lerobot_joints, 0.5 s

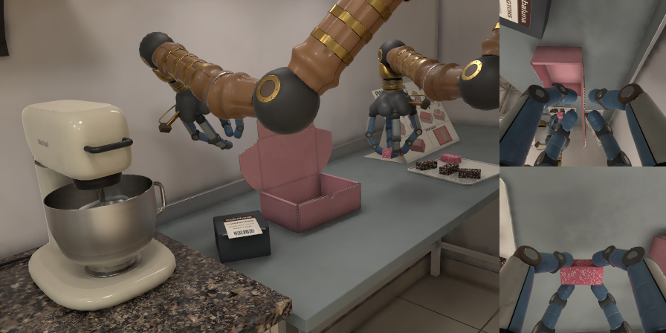R joints -86 39 108 119 -37 -102 -75, 490 -196 994, 0 0 -100, 77 63 0, 48, tips 0 -34 178, 34 -1 178, -1 34 178, -33 0 178. L joints 54 39 -55 86 69 -105 -125, 676 290 1113, -6 -57 -82, 76 50 -41, 32, tips 0 26 179, 25 0 179, 0 -26 179, -25 0 179. Torso joints 605. Base. Camera -216 995 1351, 73 -63 -27, -67 -74 -8
{"right_j1.pos": -85.7, "right_j2.pos": 38.7, "right_j3.pos": 108.4, "right_j4.pos": 118.9, "right_j5.pos": -37.3, "right_j6.pos": -101.7, "right_j7.pos": -75.4, "right_grip.pos": 24, "right_thumb_x.pos": 0.0, "right_thumb_y.pos": -33.7, "right_thumb_z.pos": 178.2, "right_index_x.pos": 34.1, "right_index_y.pos": -0.7, "right_index_z.pos": 178.2, "right_middle_x.pos": -1.2, "right_middle_y.pos": 33.7, "right_middle_z.pos": 178.4, "right_ring_x.pos": -32.6, "right_ring_y.pos": 0.0, "right_ring_z.pos": 178.0, "left_j1.pos": 54.0, "left_j2.pos": 39.3, "left_j3.pos": -55.1, "left_j4.pos": 86.4, "left_j5.pos": 69.4, "left_j6.pos": -105.0, "left_j7.pos": -124.6, "left_grip.pos": 16, "left_thumb_x.pos": 0.0, "left_thumb_y.pos": 25.8, "left_thumb_z.pos": 178.6, "left_index_x.pos": 25.5, "left_index_y.pos": 0.1, "left_index_z.pos": 178.5, "left_middle_x.pos": -0.2, "left_middle_y.pos": -25.6, "left_middle_z.pos": 178.7, "left_ring_x.pos": -25.4, "left_ring_y.pos": 0.0, "left_ring_z.pos": 178.7, "t1.pos": 605.2, "forward.pos": 0.0, "left.pos": 0.0, "turn_left.pos": 0.0}

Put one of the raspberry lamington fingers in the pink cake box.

{"right_j1.pos": -87.5, "right_j2.pos": 44.0, "right_j3.pos": 101.5, "right_j4.pos": 111.9, "right_j5.pos": -43.2, "right_j6.pos": -97.8, "right_j7.pos": -64.9, "right_grip.pos": 17, "right_thumb_x.pos": 0.0, "right_thumb_y.pos": -31.9, "right_thumb_z.pos": 177.5, "right_index_x.pos": 29.2, "right_index_y.pos": 2.6, "right_index_z.pos": 176.3, "right_middle_x.pos": 2.5, "right_middle_y.pos": 29.3, "right_middle_z.pos": 176.2, "right_ring_x.pos": -31.6, "right_ring_y.pos": -3.0, "right_ring_z.pos": 177.0, "left_j1.pos": 54.0, "left_j2.pos": 39.2, "left_j3.pos": -55.1, "left_j4.pos": 86.4, "left_j5.pos": 69.4, "left_j6.pos": -105.0, "left_j7.pos": -124.5, "left_grip.pos": 16, "left_thumb_x.pos": 0.0, "left_thumb_y.pos": 25.9, "left_thumb_z.pos": 178.6, "left_index_x.pos": 25.8, "left_index_y.pos": 0.2, "left_index_z.pos": 178.7, "left_middle_x.pos": -0.2, "left_middle_y.pos": -25.4, "left_middle_z.pos": 179.0, "left_ring_x.pos": -25.7, "left_ring_y.pos": 0.0, "left_ring_z.pos": 178.9, "t1.pos": 605.0, "forward.pos": 0.0, "left.pos": 0.0, "turn_left.pos": 0.0}
